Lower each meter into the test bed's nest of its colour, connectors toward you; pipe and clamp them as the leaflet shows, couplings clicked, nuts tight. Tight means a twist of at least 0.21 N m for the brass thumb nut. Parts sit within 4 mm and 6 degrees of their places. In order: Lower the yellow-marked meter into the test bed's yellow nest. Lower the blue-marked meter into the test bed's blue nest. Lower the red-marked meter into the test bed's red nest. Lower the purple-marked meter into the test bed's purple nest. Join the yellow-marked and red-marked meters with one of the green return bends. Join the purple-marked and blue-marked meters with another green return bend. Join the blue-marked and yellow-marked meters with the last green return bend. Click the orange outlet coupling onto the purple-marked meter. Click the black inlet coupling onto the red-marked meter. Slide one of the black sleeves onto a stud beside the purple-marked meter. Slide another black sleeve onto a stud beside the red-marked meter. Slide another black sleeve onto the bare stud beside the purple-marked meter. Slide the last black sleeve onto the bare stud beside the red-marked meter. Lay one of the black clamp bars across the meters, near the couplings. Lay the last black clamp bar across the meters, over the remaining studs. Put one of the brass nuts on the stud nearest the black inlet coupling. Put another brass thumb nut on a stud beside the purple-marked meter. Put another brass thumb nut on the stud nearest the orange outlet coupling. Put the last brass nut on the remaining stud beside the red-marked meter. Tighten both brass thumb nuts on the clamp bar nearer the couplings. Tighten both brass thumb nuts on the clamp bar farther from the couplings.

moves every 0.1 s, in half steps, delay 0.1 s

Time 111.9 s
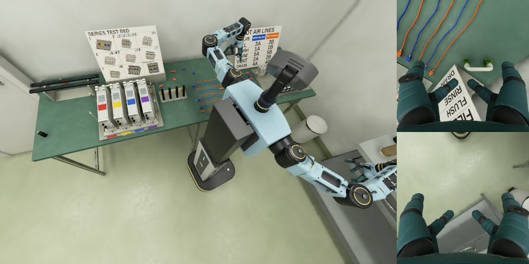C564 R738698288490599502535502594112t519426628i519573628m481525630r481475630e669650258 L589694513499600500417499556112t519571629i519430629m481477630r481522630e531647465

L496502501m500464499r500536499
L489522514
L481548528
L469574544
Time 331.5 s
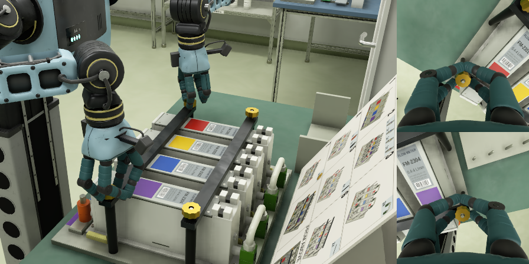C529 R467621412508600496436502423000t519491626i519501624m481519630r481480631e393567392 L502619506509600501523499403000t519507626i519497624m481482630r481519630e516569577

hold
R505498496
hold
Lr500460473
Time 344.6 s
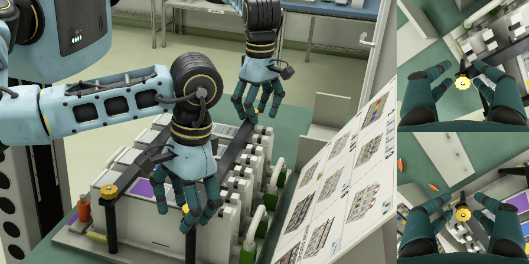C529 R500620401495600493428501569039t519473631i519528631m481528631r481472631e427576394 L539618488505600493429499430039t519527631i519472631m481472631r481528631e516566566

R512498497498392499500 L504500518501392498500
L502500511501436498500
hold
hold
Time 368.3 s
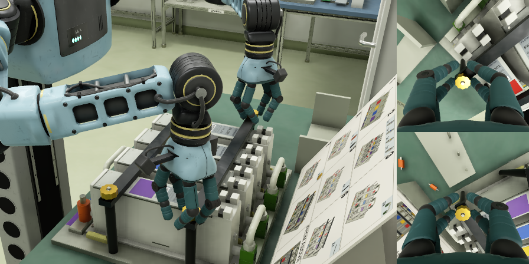C529 R500621401494600493437501578013t519485631i519514631m481521632r481479632e427577394 L538618487503600492409499459014t519516631i519485631m481479632r481521632e516566566

R493500520500630500500t500507496i500487493m500482492r500519492e506502502 L482500501500622500500t500492496i500514494m500518493r500481492
R495498524500636500500i500491496m500482493 L479500504500626500500i500511495m500518493
R499498524500638500500t500502499 L481500506500628500500i500505498e500496497
R503498522500640500500i500499500 L483500510499628502500
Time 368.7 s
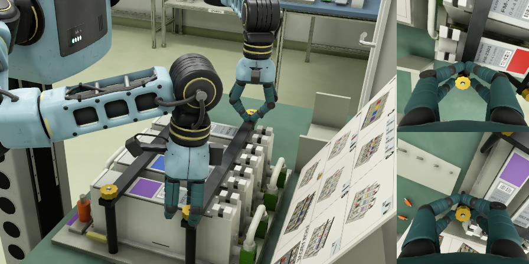C529 R500621402491600498501502600000t519490627i519504625m481520631r481480631e427577394 L535618485498600492402500521000t519510627i519496625m481480630r481520631e516567566

R506498522502640501500 L483498512499628502500
R510498520500640500500 L486498515499628502500
R514498518500640500500 L488498516500628500500
R516498515500640500500 L491498518500628500500
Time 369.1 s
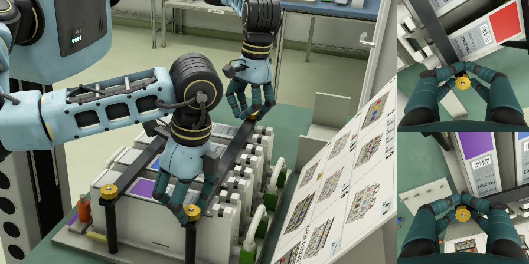C529 R501621403492600505569502573000t519490627i519504625m481520631r481480631e427579394 L531618486493600495438499578000t519510627i519496625m481480630r481520631e516567566

R517498510501640498500i500498499 L493498520500628500500e500494493
R518498506501640498500e502504501 L497498520500628500500
R519498504500638500500e502502501 L500498520500628500500
R517498500500638500500 L503498520500628500500
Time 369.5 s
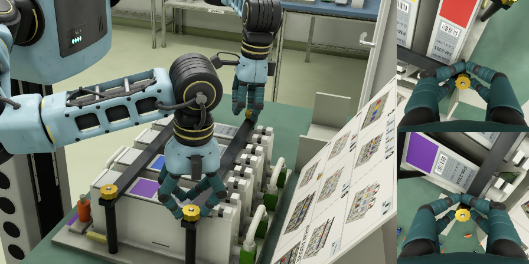C529 R503621403498600509600502506000t519490627i519504625m481520630r481480631e427581395 L529618489491600501502500600000t519510627i519496625m481480630r481520631e516567566

R517498498500632500500 L504500518501622498500
R511498498498598499500 L505498514501592498500
R507498500500558497500
hold
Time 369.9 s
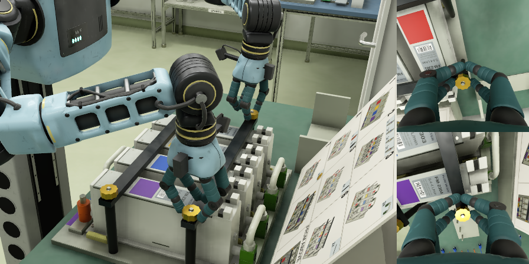C529 R504621402504600509583502445000t519490627i519504625m481520630r481480631e427581395 L529619492493600506558499582000t519510627i519496625m481480630r481520631e516567565

hold
R499498504500502500500
hold
hold
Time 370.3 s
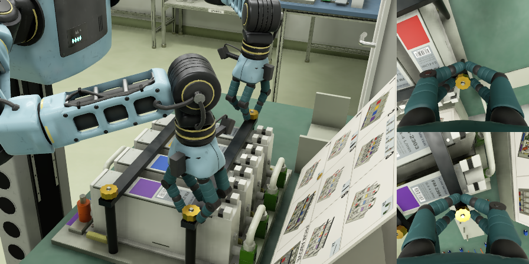C529 R504621402505600509579501439000t519490627i519504625m481520630r481480631e427581395 L529618493494600507562499578000t519510627i519496625m481480630r481520631e516566565

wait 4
R499498504500500500500 L499498502500502500500
R498498503500504500500t500507497i500489494m500473487r500528487 L500500503500506500500t500493496i500510494m500527487r500472486
R500498503500506500500t500516491i500478484m500461476r500540475 L500498503500508500500t500484491i500522484m500539476r500460475
R500498503500506500500t500518490i500476482m500459473r500542472 L499498504500508500500t500483490i500524482m500541473r500458472
R500498503500506500500t500517490m500458472r500542472 L499498504498508499500m500541473r500458472
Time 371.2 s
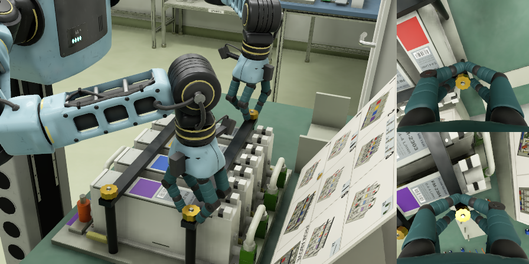C529 R504621402505599509577502437000t519492626i519501624m481519630r481481630e427581395 L529619493494600507565499576000t519508626i519498624m481481630r481519630e516566565

R500498503500510500500 L500498503498512499500
R502496501500524500500 L504498505497526500500
R503496500499542502500 L504498508500542500500
R504498498499556502500 L506498509500556500500
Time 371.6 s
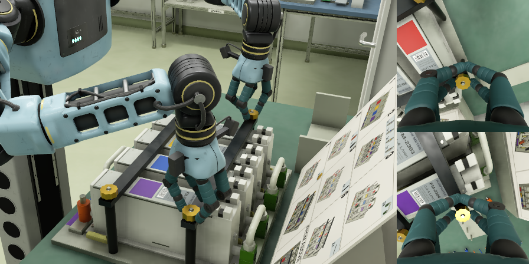C529 R504621402506599508570502429000t519492626i519501624m481519630r481481630e427581395 L529619493495600507573499568000t519508626i519498624m481481630r481519630e516567565

R504498495498562499500 L507498508500564500500
R504496495498566499500 L507498508500566500500
R504496495498566499500 L507498508500566500500e501490496
R502496494500566500500 L508498506500566500500
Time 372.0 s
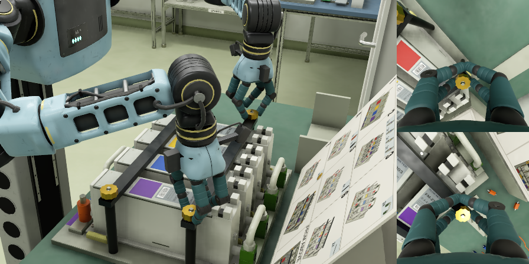C529 R504621401508600505542501409000t519492626i519501624m481519630r481481630e427582395 L530619495497600509592499539000t519508626i519498624m481481630r481519630e516566565

R502496494500562500500 L508498506500562500500
R500496497500546500500 L506498505500546500500
Re504494501
L502498504498512499500
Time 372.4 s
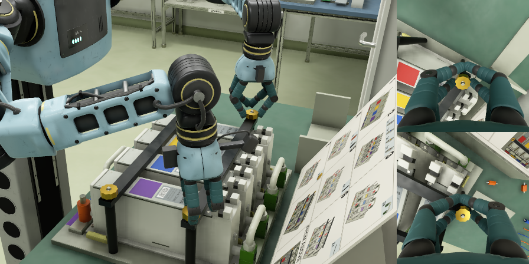C529 R504621401509600503517502401000t519492626i519501624m481519630r481481630e427583395 L532619496499600509599499514000t519508626i519498624m481481630r481519630e516565565

hold
hold
hold
hold
hold
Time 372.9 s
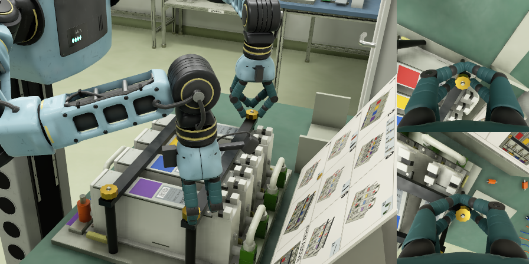C529 R504621401509600503514502401000t519492626i519501624m481519630r481481630e427582395 L532619496500600509599499510000t519508626i519498624m481481630r481519630e516565565

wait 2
R500496503500506500500 L500498503500502500500r500458472
R500496500500524500500 L503498502500522500500
R500496497500548500500 L506498502500544500500
R498498493499564502500 L509498502500564500500
R499498492499570502500 L509498502500570500500
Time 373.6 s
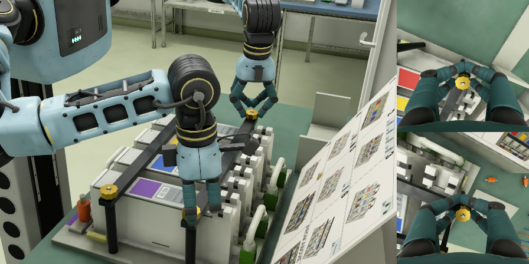C529 R504621401510600502500502400000t519492626i519501624m481519630r481481630e427582395 L533619496501600509600499497000t519508626i519498624m481481630r481519630e516565565

R499496494499554502500 L506498502498554499500
R498496499
hold
L500498503500504500500
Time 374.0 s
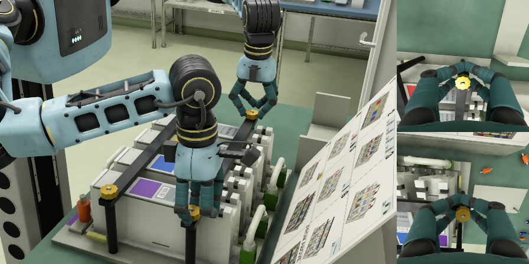C529 R504621400509600499473502404000t519492626i519501624m481519630r481481630e427583396 L534619496504600508596499471000t519508626i519498624m481481630r481519630e516565565

hold
hold
hold
hold
